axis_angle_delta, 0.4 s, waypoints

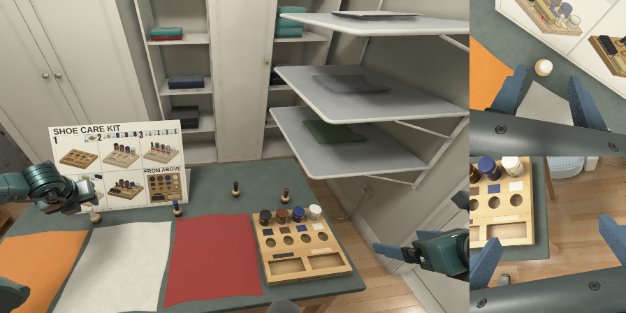R 422 -293 1015, 55 27 -79, 45 -89 0, 110. L 404 542 945, 35 30 -89, 65 -76 0, 47. Base. Head 12 38. Camera 114 18 1438, 77 16 -62, 21 -98 0

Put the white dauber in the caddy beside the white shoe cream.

right position: 0.0 0.0 0.0
left position: 0.0 0.5 -0.2; rotation: 0.84 0.05 -0.54 0.1
base: 0.0 0.0 0.0
